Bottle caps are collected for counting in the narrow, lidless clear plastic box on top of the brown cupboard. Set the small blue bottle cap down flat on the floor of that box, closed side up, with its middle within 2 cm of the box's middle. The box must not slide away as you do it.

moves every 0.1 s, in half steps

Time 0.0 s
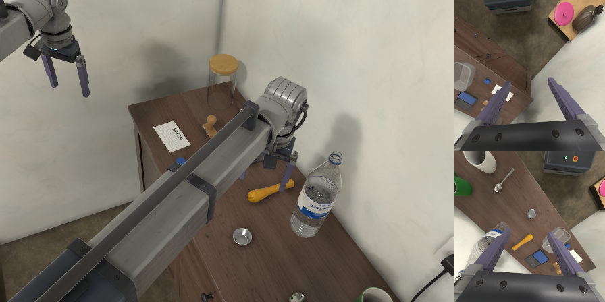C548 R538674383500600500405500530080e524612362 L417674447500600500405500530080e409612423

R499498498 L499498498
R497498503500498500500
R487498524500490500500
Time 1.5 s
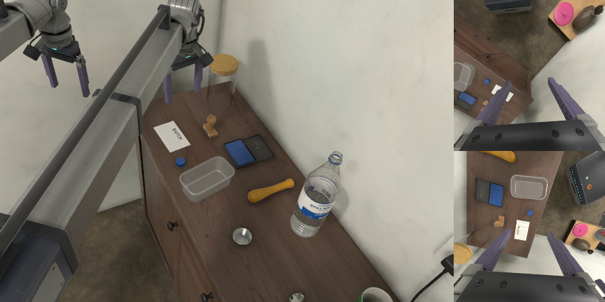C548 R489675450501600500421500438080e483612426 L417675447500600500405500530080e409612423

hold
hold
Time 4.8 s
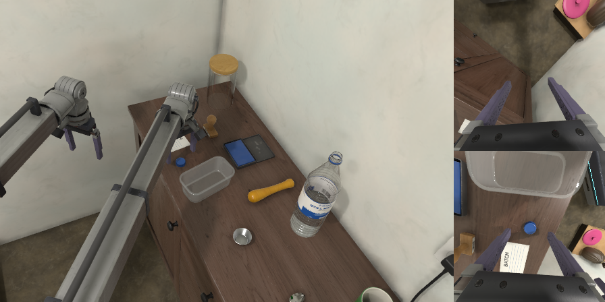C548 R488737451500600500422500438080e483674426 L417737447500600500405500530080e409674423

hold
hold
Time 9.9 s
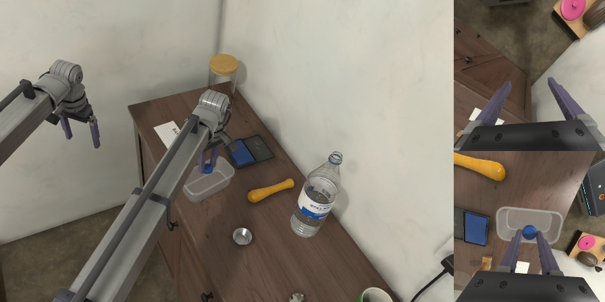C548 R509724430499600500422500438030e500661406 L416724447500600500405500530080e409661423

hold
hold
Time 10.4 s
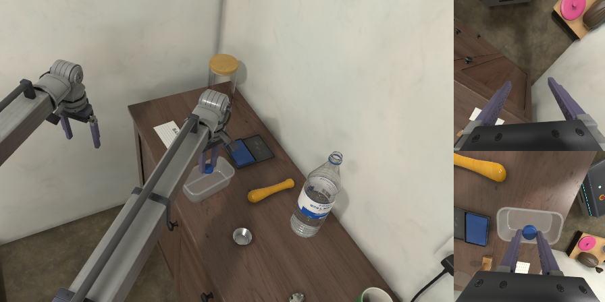C548 R509724430500600500422500438030e500661406 L417724447500600500405500530080e409661423

R499510498e499514498 L499510498e500514500
R499528498e499530498 L499528498e500530500
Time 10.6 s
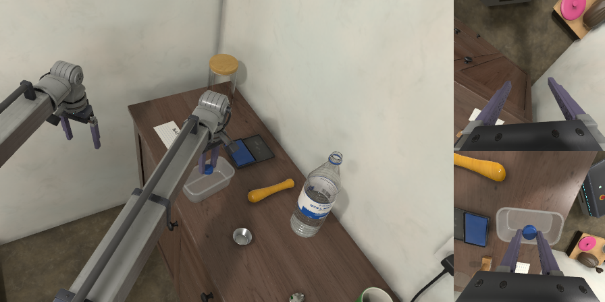C548 R509725430500600500422500438030e500661406 L417725447500600500405500530080e409661423

R499544498e500544500 L499544498e500544500
R499556498e500550500 L500556500e500550500
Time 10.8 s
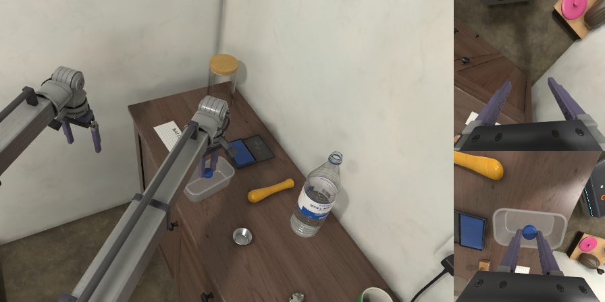C548 R509730430500600500422500438030e500666406 L417730447500600500405500530080e409666423

R499560498e500550500 L500560500e500550500
R499560498e500548500 L499560498e500548500
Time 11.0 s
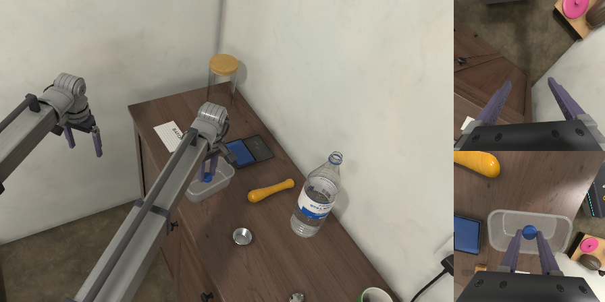C548 R509735430500600500422500438030e500671406 L417735447500600500405500530080e409671423

R499556498e500548500 L499556498e499548498
R499546498e500548500 L499546498e500548500
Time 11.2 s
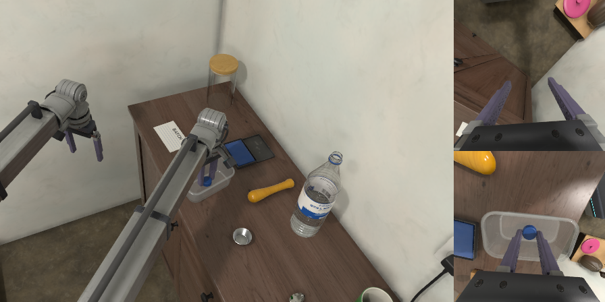C548 R509740430500600500422500438030e500676406 L417740447500600500405500530080e409676423

R499528498 L499528498
hold
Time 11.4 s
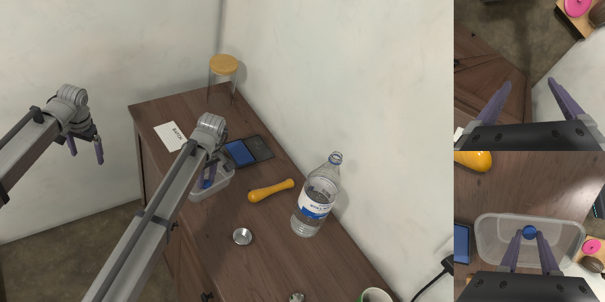C548 R509742430500600500422500438030e500680406 L417742446500600500405500530080e409680423

hold
R500500500 L500500500
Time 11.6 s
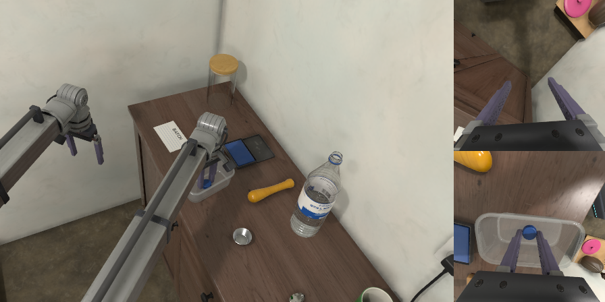C548 R509742430500600500422500438030e500679406 L417742447500600500405500530080e409679423

hold
hold
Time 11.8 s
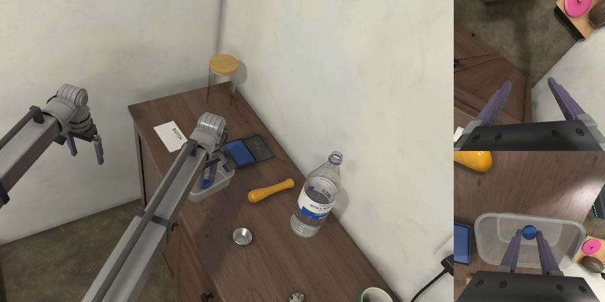C548 R509743430500600500422500438030e500680406 L417743447500600500405500530080e409680423

hold
R499498498500500500522
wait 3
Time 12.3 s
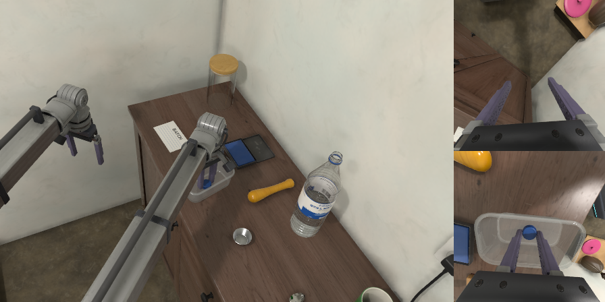C548 R509743430500600500422500438030e500680406 L417743447500600500405500530080e409680423

hold
hold
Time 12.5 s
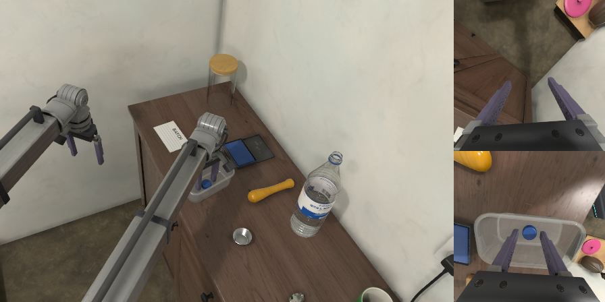C548 R509743430500600500422500438051e500680406 L417743447500600500405500530080e409680423

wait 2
R499496498 L499496498
R499486498e500490500 L499486498e500490500
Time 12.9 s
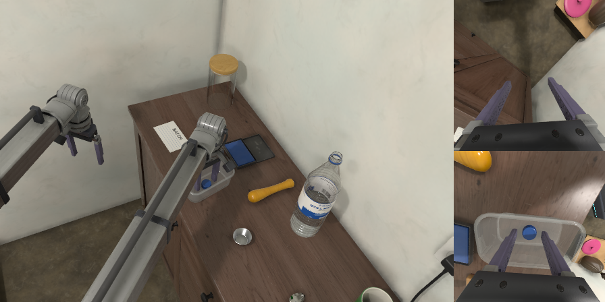C548 R509743430500600500422500438052e500680406 L417743447500600500405500530080e409680423

R499472498e500474500 L499472498e500474500
R499454498e500460500 L499454498e500460500
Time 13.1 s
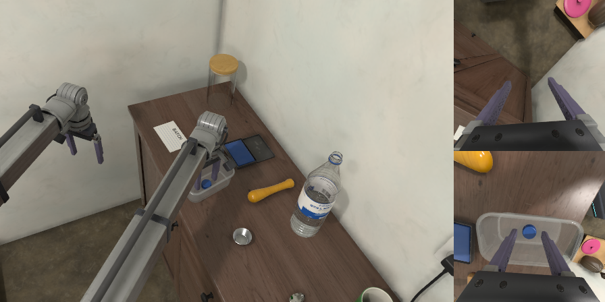C548 R509741430500600500422500438052e500678406 L417741447500600500405500530080e409678423

R499442498e500452500 L499442498e500452500
R500434500e500450500 L499434498e500450500
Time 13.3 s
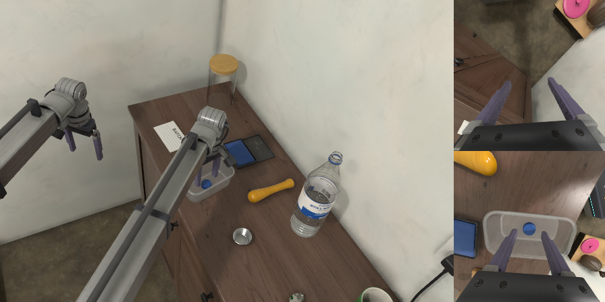C548 R509736430500600500422500438052e500673406 L417736447500600500405500530080e409673423

R500436500e500450500 L499436498e500450500
R499434498e500452500 L500434500e500452500
